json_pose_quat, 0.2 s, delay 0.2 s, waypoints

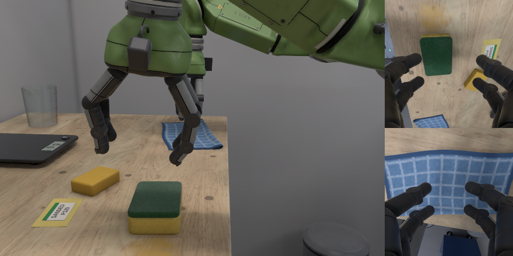R 546 -231 59, 5 1 -100, 24 -97 0, 43, tips 18 -30 147, 18 29 147, -18 29 147, -18 -29 147. L 557 200 115, 14 -11 -98, 99 6 14, 71, tips 18 43 147, 18 -44 147, -18 -44 147, -18 44 147. Camera 461 593 240, 9 -96 -26, -100 -9 0
{"right": {"position": [0.546, -0.231, 0.059], "rotation": [0.002, -0.993, -0.119, -0.026], "gripper": 0.043, "thumb": [0.018, -0.030, 0.147], "index": [0.018, 0.029, 0.147], "middle": [-0.018, 0.029, 0.147], "ring": [-0.018, -0.029, 0.147]}, "left": {"position": [0.557, 0.200, 0.115], "rotation": [0.091, 0.685, 0.723, 0.008], "gripper": 0.071, "thumb": [0.018, 0.043, 0.147], "index": [0.018, -0.044, 0.147], "middle": [-0.018, -0.044, 0.147], "ring": [-0.018, 0.044, 0.147]}}

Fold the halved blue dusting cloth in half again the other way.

{"right": {"position": [0.547, -0.235, 0.034], "rotation": [0.001, -0.993, -0.119, -0.001], "index": [0.018, 0.030, 0.147], "middle": [-0.018, 0.030, 0.147]}, "left": {"position": [0.558, 0.201, 0.115], "rotation": [0.089, 0.685, 0.723, 0.012], "gripper": 0.072, "thumb": [0.018, 0.044, 0.147]}}
